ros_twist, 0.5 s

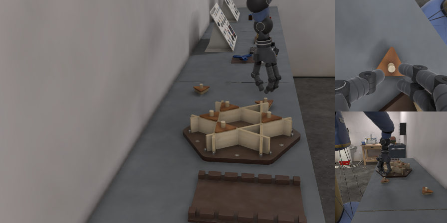R 499 -358 83, -5 7 -100, -55 83 8, 21, tips 0 -23 177, 15 21 178, -15 21 178. Camera 831 1173 669, 6 -91 -40, -100 -3 -7

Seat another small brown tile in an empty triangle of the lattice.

twist: {linear: {x: -0.001, y: -0.002, z: -0.030}, angular: {x: 0.00, y: -0.01, z: 0.02}}
gripper: {position: 0.022}
thumb: {thumb_x: 0.000, thumb_y: 0.000, thumb_z: 0.000}
index: {index_x: 0.000, index_y: 0.000, index_z: 0.000}
middle: {middle_x: 0.000, middle_y: 0.000, middle_z: 0.000}
